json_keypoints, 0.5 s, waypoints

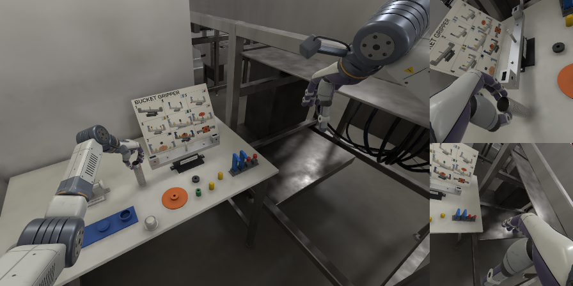R 581 -212 1289, 0 0 -100, 100 0 0, 96, tips 15 -12 123, 21 106 124, 4 106 125, -13 107 122, -28 104 102. L 717 367 955, 0 0 -100, -92 39 0, 29, tips 15 -24 124, 24 -68 125, 6 -67 125, -10 -40 66, -21 -39 59. Base. Camera 136 5 1538, 78 5 -62, 6 -100 0
{"right": {"points": [581.2, -211.7, 1408.7, 523.2, -211.7, 1288.7, 639.2, -211.7, 1288.7], "thumb": [14.9, -12.0, 123.1], "index": [21.1, 105.6, 124.2], "middle": [3.9, 106.3, 125.3], "ring": [-12.5, 106.7, 121.6], "little": [-28.1, 104.4, 102.2]}, "left": {"points": [716.9, 367.1, 1075.1, 694.5, 376.4, 955.1, 739.2, 357.5, 955.1], "thumb": [15.2, -24.2, 124.3], "index": [23.6, -68.1, 125.4], "middle": [6.0, -67.3, 125.3], "ring": [-9.7, -40.4, 65.8], "little": [-21.4, -39.3, 59.4]}, "base": [0.0, 0.0, 0.000]}

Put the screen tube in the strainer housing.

{"right": {"points": [581.2, -211.7, 1408.1, 523.1, -211.7, 1288.1, 639.1, -211.7, 1288.0]}, "left": {"points": [716.4, 366.8, 1095.8, 701.9, 372.8, 975.8, 731.9, 360.6, 975.9], "thumb": [15.2, -30.4, 123.6], "index": [23.6, -63.7, 124.7], "middle": [6.0, -64.8, 124.7], "ring": [-9.6, -40.8, 60.6], "little": [-21.5, -40.4, 54.9]}}
